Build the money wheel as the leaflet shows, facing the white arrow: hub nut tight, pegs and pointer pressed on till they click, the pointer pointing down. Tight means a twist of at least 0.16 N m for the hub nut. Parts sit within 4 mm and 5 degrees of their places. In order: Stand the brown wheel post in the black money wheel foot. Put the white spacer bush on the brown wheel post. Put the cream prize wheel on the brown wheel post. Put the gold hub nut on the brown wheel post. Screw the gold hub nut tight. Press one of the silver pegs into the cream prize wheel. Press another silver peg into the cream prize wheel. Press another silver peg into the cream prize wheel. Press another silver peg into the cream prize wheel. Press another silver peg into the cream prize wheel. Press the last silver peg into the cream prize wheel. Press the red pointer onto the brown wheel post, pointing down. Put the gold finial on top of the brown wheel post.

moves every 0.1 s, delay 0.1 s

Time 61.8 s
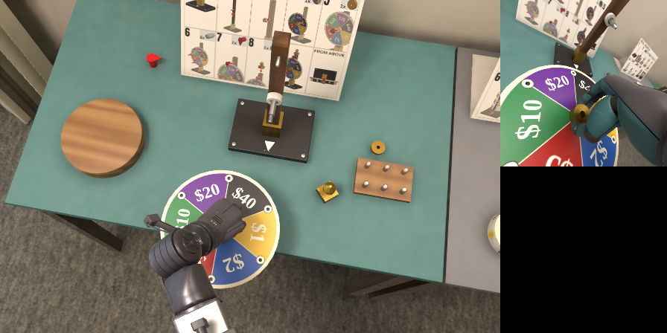C570 R485751306500600501566499575031t514519622i524564623m505566622r492529564l483531557e480699260

B496449520
B497455518
B498462515
B498468512
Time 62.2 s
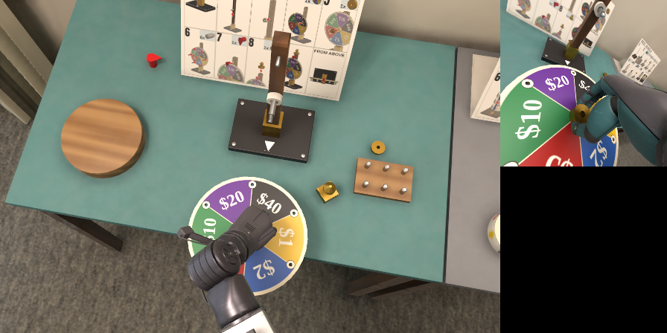C570 R499751302499600501561500579031t514519622i524564623m505566622r492529564l483531557e497699256

B498475509
B499483506
B500492503
hold
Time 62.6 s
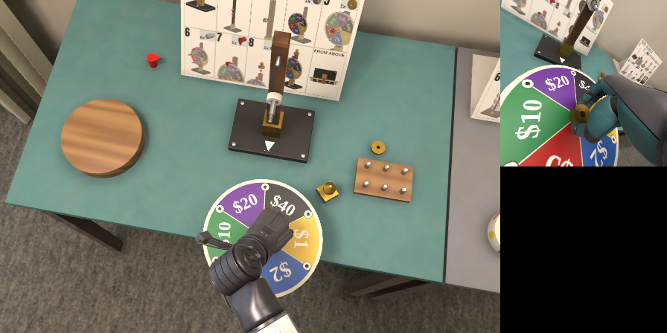C570 R506751301499600501559500581031t514519622i524564623m505566622r492529564l483531557e505699255

hold
hold
hold
R501496503503499498500
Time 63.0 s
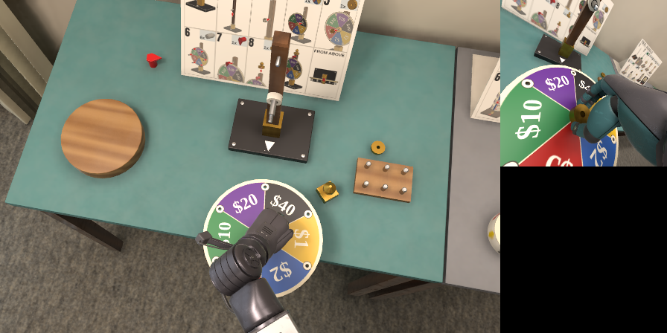C570 R506751301500600501558500581031t514519622i524564623m505566622r492529564l483531557e506699255

R501494506507498495500
R501493508510497493500
R501492510512496491500
R501491511514496491500
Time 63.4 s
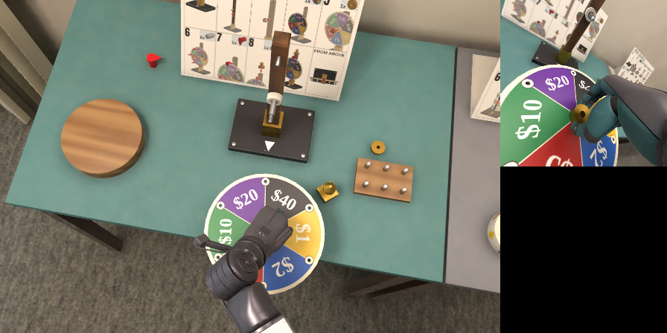C570 R506749304506599510556488582031t515519622i524564623m505566622r492529564l483531557e504700253

R501490511515496491500
R500490510515496491500
R500490511515496491500
R501491512515496491500
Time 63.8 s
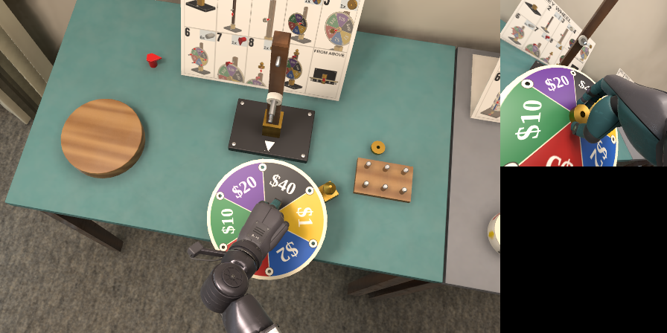C570 R507745309518593533547463580031t515519622i524564623m505566622r492529564l483531557e501705249

R500490512515496492500
R499490512515496492500
R499489512515496492500t504530490m500486495
R500489513516496493500
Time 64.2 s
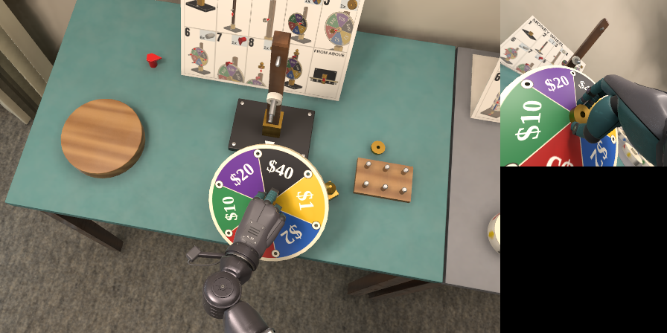C570 R506741315527580554536440571031t515518622i524563622m505565622r492529564l483531557e500712247

R501488515516495493500
R501487516516495493500
R500487515516495493500
R501487515516495493500
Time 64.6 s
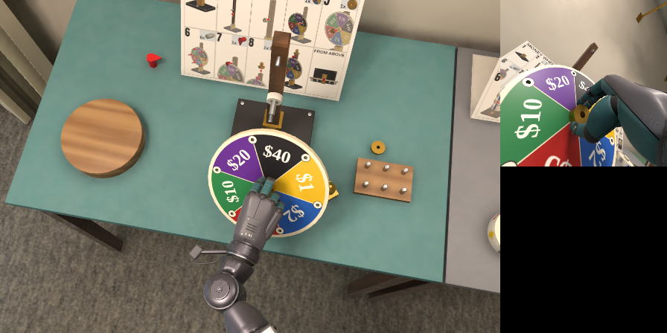C570 R506734323530559575522419554031t516518622i524563622m505565623r492529564l483531557e502721250

R502487516516495494500
R502486517517495495500
R502486519517495495500
R503488520517495495500
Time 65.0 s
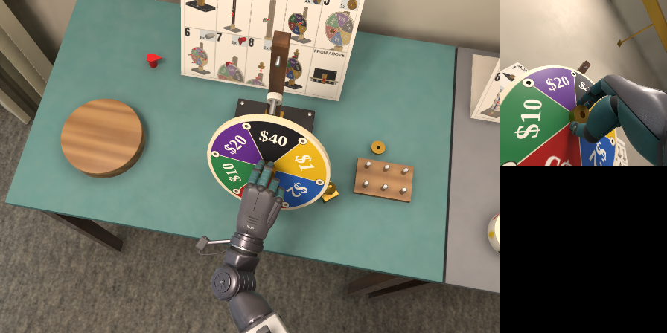C570 R506729330529539588513408537031t516518622i524563622m505565623r492529564l483531557e504726254

R504490520517495495500
R504493519516495496500t501531490
R504494519515495497500
R504495517512495497500
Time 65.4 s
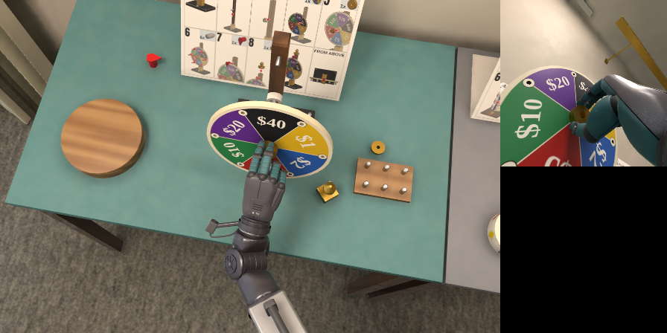C570 R507724339523514596504401513031t516518622i524562622m505565623r492529564l483531557e508735265

R504497513509496498500
R504498506
R502499502
R501499500501500500500
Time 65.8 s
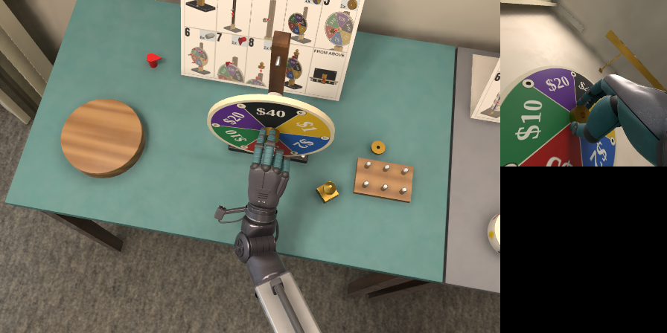C570 R508722344518500598501400500031t515518622i524562622m505565623r492529564l483531557e511740273

hold
hold
hold
hold
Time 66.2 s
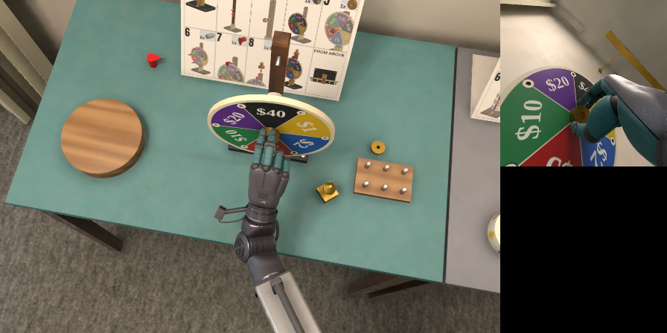C570 R508722344518500598501400500031t515518622i524562622m505565623r492529564l483531557e511740273

hold
R501498500
hold
hold
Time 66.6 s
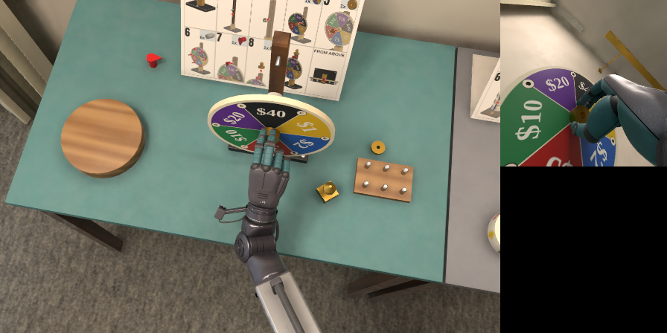C570 R508722344518500598501400500031t515518622i524562622m505565623r492529564l483531557e511740273

hold
R501499501501501500500
R500498502502502500500
R499498503503502500500
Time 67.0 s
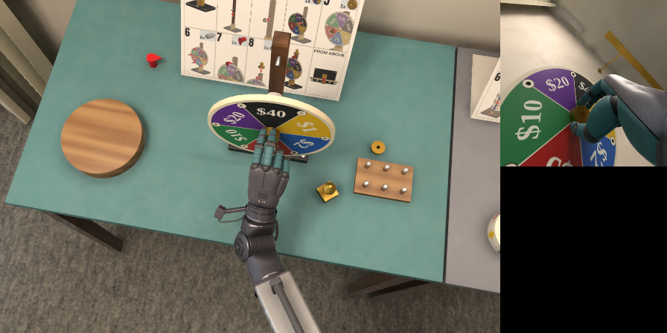C570 R507722344520499598501400498031t515518622i524562622m505565623r492529564l483531557e510740274

R499498504503502501500t500531490i497487497m501487494
R500498504
R502498504
R503498505
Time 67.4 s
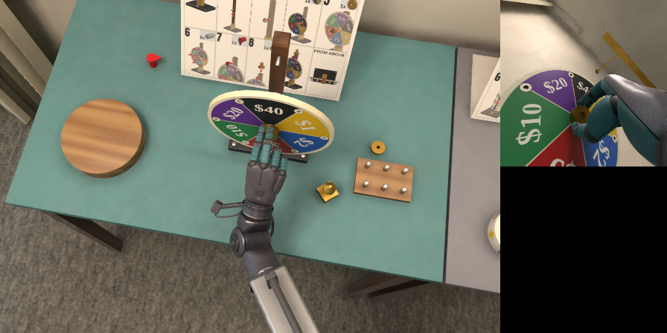C570 R507721346522496598502400496031t513518622i523562623m507566623r492529564l483531557e508741276

R502499505t505531490i498487496
R502499505
R502499505
R502499505
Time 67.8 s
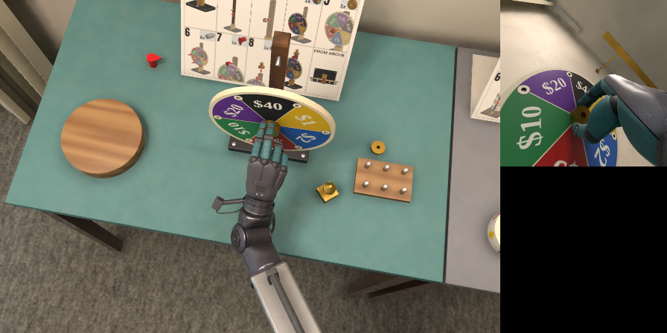C570 R508721348521497598502400496031t512518622i523562623m507566623r492529564l483531557e509741278

R502499506
R502499506
R502499506
R503499505t506531490i498488496
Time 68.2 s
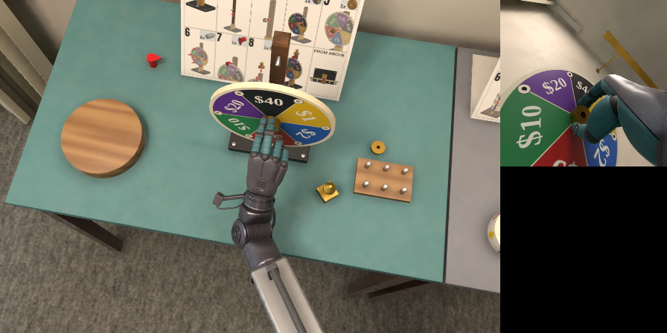C570 R508721350521497598502400496031t513518622i523562623m507566623r492529564l483531557e509741280

R503499505
R503499506
R503499506
R502499505
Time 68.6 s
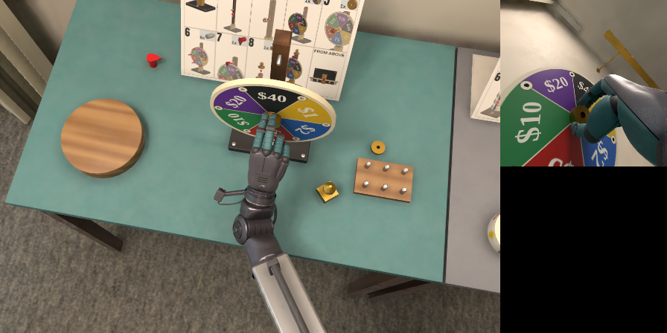C570 R509721353522497598502400496031t515518622i523562622m507565622r492529564l483531557e509741282

R501499505
R501499506
R502499506
R502499505
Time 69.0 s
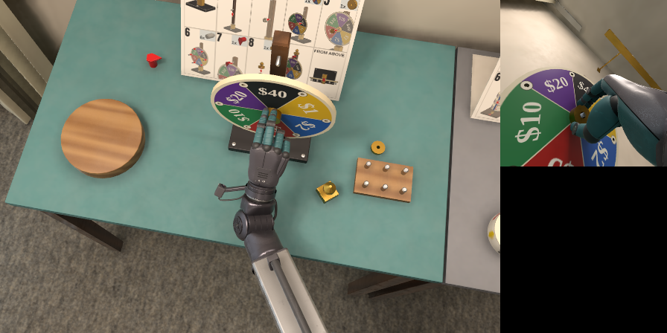C570 R509721355522497598502400496031t515518622i523562622m507565622r492529564l483531557e510741285

R501499504
R501498505
R502498506
R502498504
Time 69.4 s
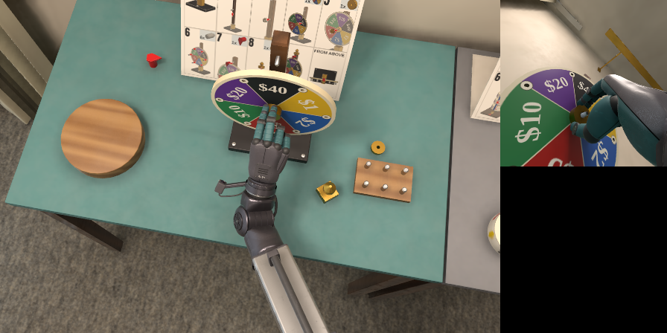C570 R509721357521497598502400496031t515518622i523562622m507565622r492529564l483531557e510741287

R502498502
hold
hold
R501500499t502524494i499491498m499490496r500500499
R501501497t501508499i500497500m500497499l500500501
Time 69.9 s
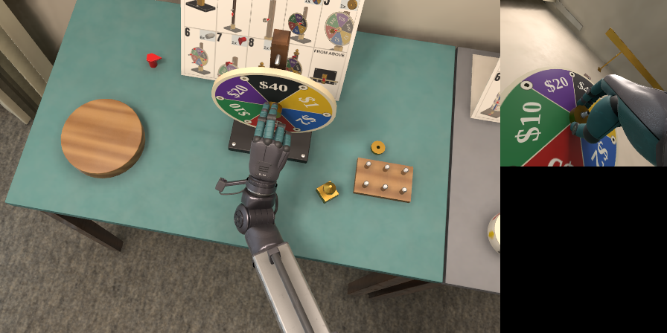C570 R509721358521497598502400496031t515518622i523562622m507565622r492529564l483531557e510741288

Rt500499500i499500500m500501500r499500500l499500500
Ri499501500r499500500l501500500
Ri500503500m500501500r500501500l501500500
Rt500500499i501504500m500501500r501500500l501500500
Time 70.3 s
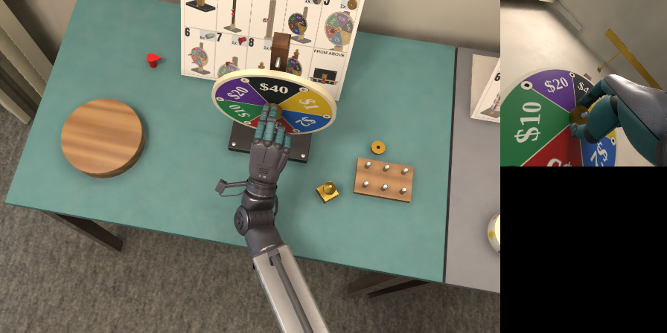C570 R509721357521496598502400496035t515515622i523564623m507566623r492529565l483531556e510742287

Rt500498500m500503500
Rt500496500i500509500m500508500r500500503l500500502
Rt500494500i500512500m500512500r499499506l500501506
Rt500494500i500514500m500513500r499501509l500501510
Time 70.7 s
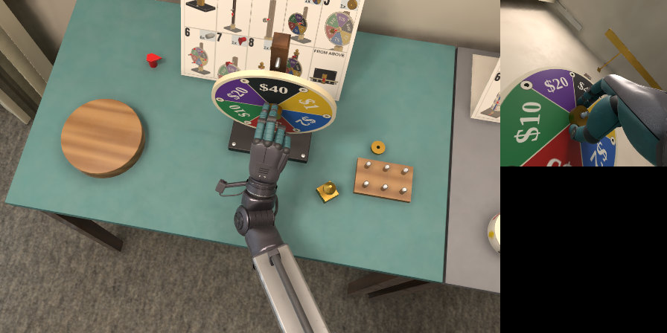C570 R509721357521496598502400496045t515512622i524571623m507572623r492529566l483531558e510742287

Rt500497500i500510500m499509500r499502507l500500506
Rt500501500i500502500m499501500r500503507l499501509
R502502501498499500500t500505500
R505505501497497501500t500506500i500497500m500497500
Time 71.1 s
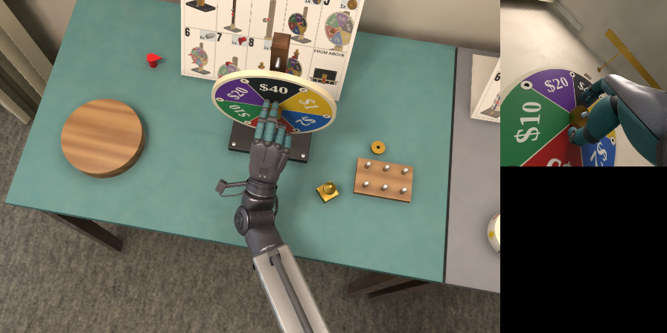C570 R509722357521497598502400496058t515509622i524582623m506581623r491531577l482531568e510742287

R505504501498497501500t500508500i500495500m500495500
Rt500509500i500492500m500492500
Rt500510500i500491500m500490500l501500500
Rt500508500i500493500
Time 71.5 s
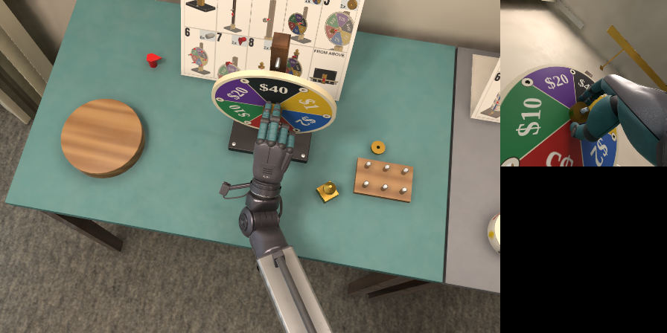C570 R510723357518499598503400499041t515518622i524574623m506574623r492532578l481532571e512742286

Rt500497500i500493500m500495500
Rt500497499i500497499m500499499
Rt500504498i499495499m500497499r500499497l501500498
Rt501510498i499493499m500494498r500499496l501499496
